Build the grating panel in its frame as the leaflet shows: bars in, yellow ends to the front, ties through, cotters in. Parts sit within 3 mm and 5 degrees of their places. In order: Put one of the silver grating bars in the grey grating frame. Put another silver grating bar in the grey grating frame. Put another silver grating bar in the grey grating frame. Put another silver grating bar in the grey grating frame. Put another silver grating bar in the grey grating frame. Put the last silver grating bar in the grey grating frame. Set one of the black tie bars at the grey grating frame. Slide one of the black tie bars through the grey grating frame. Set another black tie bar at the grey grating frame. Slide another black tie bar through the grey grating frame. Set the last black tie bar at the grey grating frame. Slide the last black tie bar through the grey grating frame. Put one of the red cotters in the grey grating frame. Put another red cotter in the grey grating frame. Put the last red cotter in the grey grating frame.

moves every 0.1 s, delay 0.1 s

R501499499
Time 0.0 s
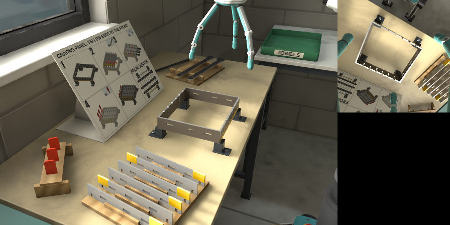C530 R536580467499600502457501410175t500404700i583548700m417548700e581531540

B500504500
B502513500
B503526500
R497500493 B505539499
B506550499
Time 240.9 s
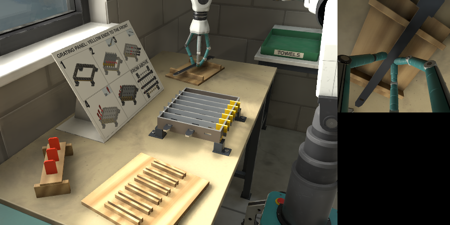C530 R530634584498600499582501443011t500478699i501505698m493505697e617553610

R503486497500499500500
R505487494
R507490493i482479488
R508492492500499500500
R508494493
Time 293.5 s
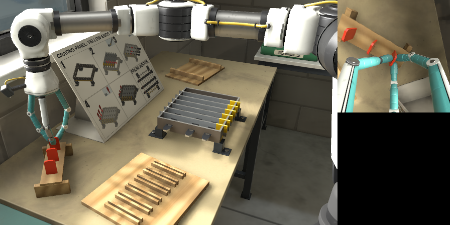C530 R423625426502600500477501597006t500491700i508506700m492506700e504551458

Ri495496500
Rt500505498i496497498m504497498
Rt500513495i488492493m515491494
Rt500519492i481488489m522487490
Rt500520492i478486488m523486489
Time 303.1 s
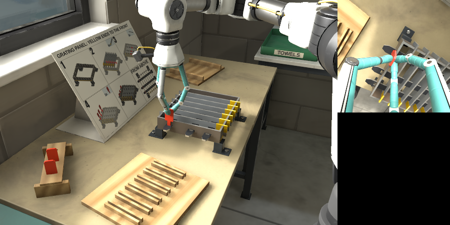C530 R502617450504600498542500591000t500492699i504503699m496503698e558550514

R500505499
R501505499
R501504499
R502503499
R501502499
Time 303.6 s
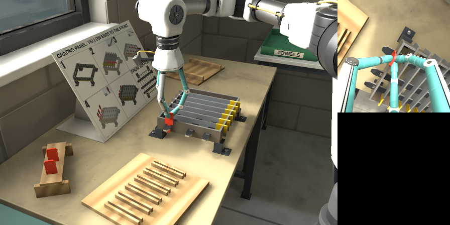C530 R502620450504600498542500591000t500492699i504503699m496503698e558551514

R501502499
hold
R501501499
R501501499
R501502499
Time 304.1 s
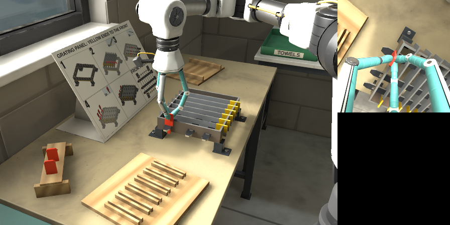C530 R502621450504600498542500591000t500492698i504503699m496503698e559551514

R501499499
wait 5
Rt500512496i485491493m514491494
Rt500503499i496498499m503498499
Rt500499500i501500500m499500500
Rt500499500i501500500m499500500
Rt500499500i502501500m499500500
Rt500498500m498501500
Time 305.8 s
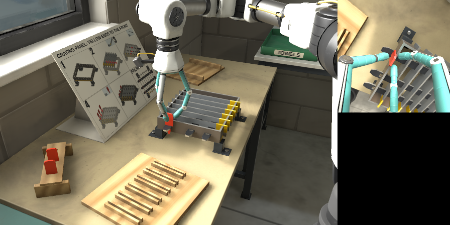C530 R502621450504600498542500591022t500482699i515509700m485509699e559551514

R501491499
R501483499
R499475497501499500500
R493472493501498500500
R482478486500495501500
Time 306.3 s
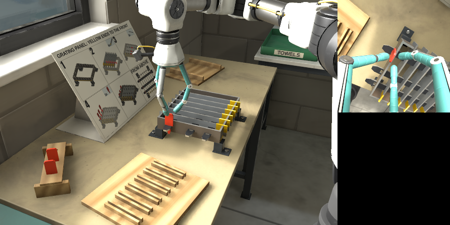C530 R502615450504600499541500591022t500482699i515509700m485509699e558550514

R472486479500493501500
R466493476500492501500
R463496474500491500500
R463498474500491501500
R463498473500491501500
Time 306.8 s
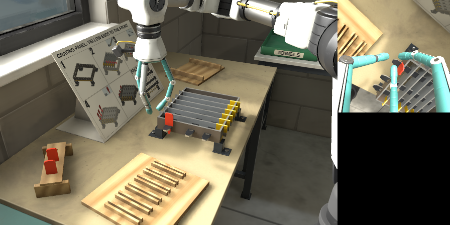C530 R488610441504600499531500595022t500482699i515509700m485509699e545548507

R464498473500491501500e468496477
R464498473500491501500
R465499474500491502500
R464499475500491502500
R463499477500491502500
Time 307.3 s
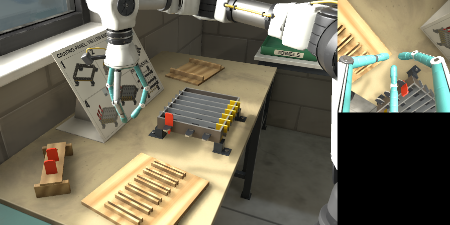C530 R470610429503600499516501599022t500482699i515509700m485509699e526547493

R461500479500490501500
R459501481500490501500
R458503483500490501500
R458503485500490501500
R458503485500490501500
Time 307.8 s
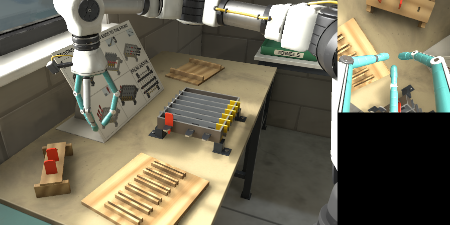C530 R453611422503600499502501600022t500482699i515509700m485509699e517547482

R459503485500489501500
R459503485500489501500
R460504486501490501500
R463505487501490502500
R468509489501492502500
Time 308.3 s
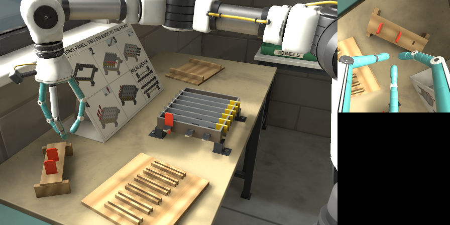C530 R435613417503600500486501599022t500482699i515509700m485509699e507547465

R476512491500494501500
R486514494500497501500
R495513496
R500511498
R501509499t500499500i499499499
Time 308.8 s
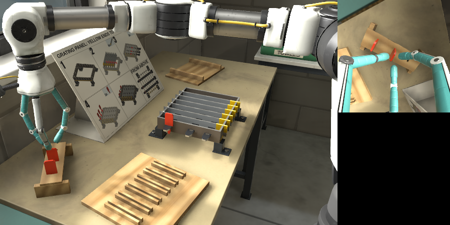C530 R426619414502600500479501598022t500482699i515509700m485509699e502549454

R501509499t500505499i492495497m506496498
R501509500t500501500i499500500m501499500
R501508499t500505499i493496498m507496498
R501506499t500499501i504502502m498501502
R501504499
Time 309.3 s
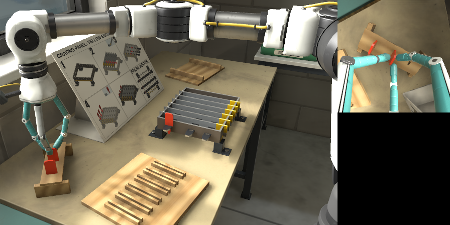C530 R426623414502600500479501598011t500486698i509505698m490506698e502551454

R502503499
Rt500499500m498501500
hold
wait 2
R501499500500499500500
R502500500500498500500t500502500i497498500m503498500
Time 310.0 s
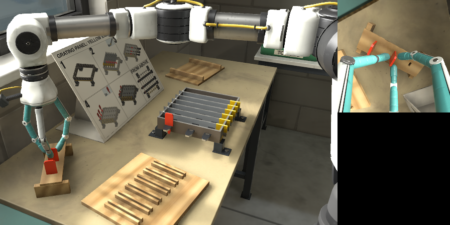C530 R426625414502600500479500598020t500484699i514508700m486508700e502552454

R502500500t500504500i495497500m504497500
Rt500504500i495497500m504497500
Rt500504500i495497500m505498500
Rt500504500i495497500m505498500
Rt500504500i495497500m505498500
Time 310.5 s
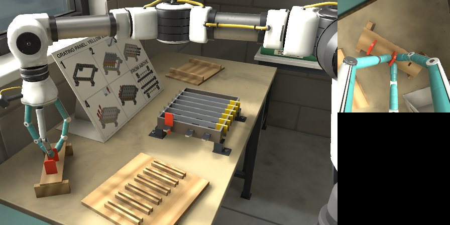C530 R426625414502600500478501597009t500488699i509505700m491505700e503552455

Rt500499500i499499499m505497500
Rt500501500i497498499m501498500
Rt500509497i489493495m508494496
Rt500517494i480488491m517489491
Rt500520491i476485487m523486487
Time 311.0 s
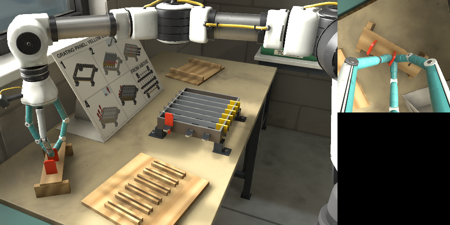C530 R426625414502600500478501597002t500490700i505503700m495503700e503552455

Rt500519492i476486487
Rm523486488
hold
hold
R501497499
R501496499
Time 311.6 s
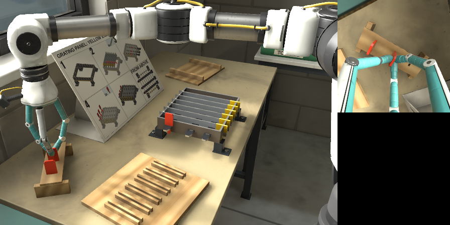C530 R426625414502600500478501597000t500492699i504503699m496503699e503552455

R501494499
R501493499
R501490499
R501488499
R501487498
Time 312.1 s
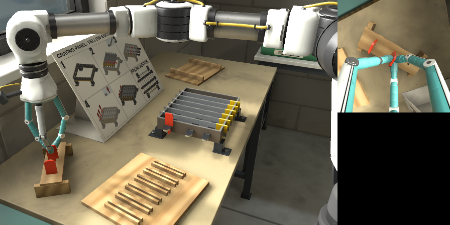C530 R426622414502600500478501597000t500492699i504503699m496503699e503551455

R501487499
R501486499
R501486499
R501486499
R502486498
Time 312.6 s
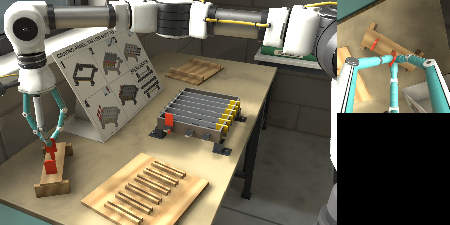C530 R426617414502600500478501597000t500492699i504503699m496503699e503548454

R502484498
R503482499
R510480501500502500500
R520481503500504500500
R531485505500506500500
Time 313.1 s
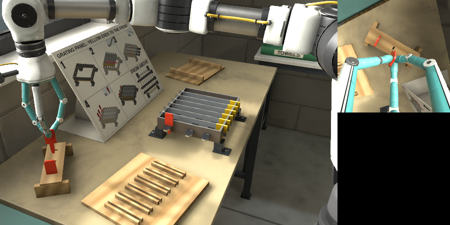C530 R428610414502600500479501598000t500492699i504503699m496503699e503545455

R539490507500507499500
R542493508500508499500
R542494509500508499500
R542495508500508499500
R543496508500508499500
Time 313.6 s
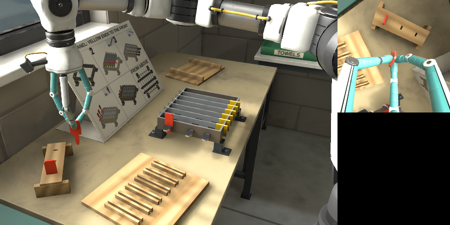C530 R444606418502600500490500599000t500492699i504503699m496503699e510544471

R544496507500509499500
R544495507500509499500
R544495506500508499500
R543496507500508499500e522499526
R543497508500508499500
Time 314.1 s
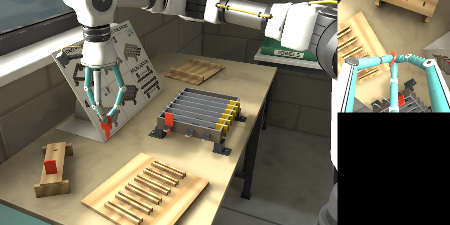C530 R464605421502600499503501600000t500492699i504503699m496503699e519545484

R543497510500508499500
R543499511500508499500
R542499513500508499500
R543499514500508499500
R543498514500508500500
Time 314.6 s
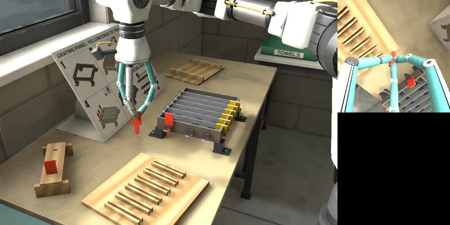C530 R482605426502600499515501599000t500492699i504503699m496503699e529545496

R542499515500508500500
R540500515500508499500
R540500516500508499500
R540500516500508499500
R541499516500508499500
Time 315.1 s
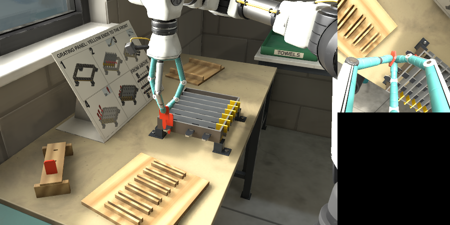C530 R500605434501600499528501596000t500492699i504503699m496503699e543546506

R540500516500508499500
R534501517500507499500e539500518
R528501517500505499500
R520501514500504500500
R514502511
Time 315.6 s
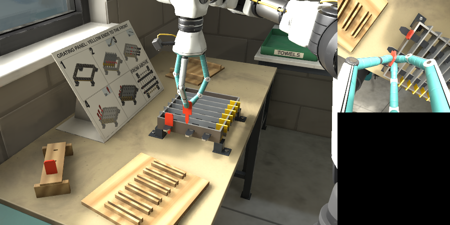C530 R515606441502600498537501593000t500492699i504503699m496503699e558547514

R508501506
hold
hold
hold
hold
hold
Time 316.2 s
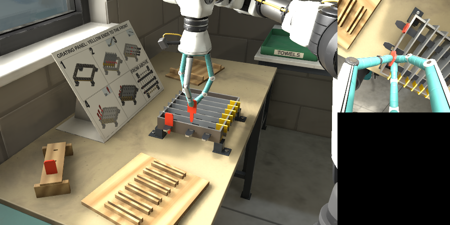C530 R518606444502600498539501592000t500492699i504503699m496503699e564547516

hold
R500499498
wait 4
R501499498
R501500498501500500500
R501501497
R501502497502500500500
R500502497
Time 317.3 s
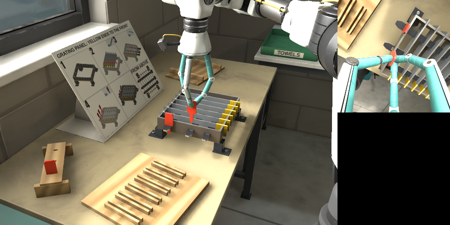C530 R518607443502600499539501592000t500492699i504503699m496503699e563547516

R500502497502501500500
R500503497
R501504498
R501504498
R501504499
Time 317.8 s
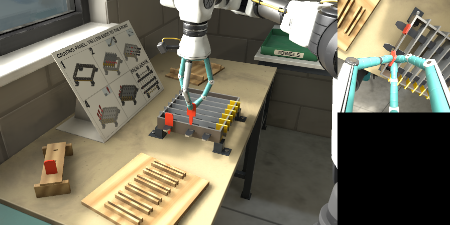C530 R518609443502600501540499592000t500492699i504503699m496503699e561548515

R501504498
R501505499
R501504499
R501503499
hold
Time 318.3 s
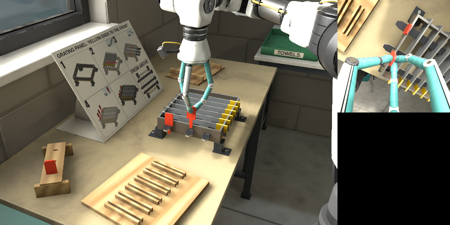C530 R518611443502600501540499592000t500492699i504503699m496503699e561548515

R501500499
R501500499
hold
hold
hold
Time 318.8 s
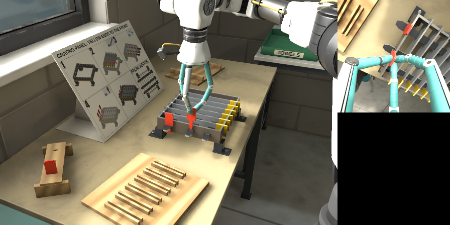C530 R518612443502600501540499592000t500492699i504503699m496503699e561549515

hold
R501499499
R501500499501499501500
R501501499
R500502499
R500502499
R501502499
R501501499
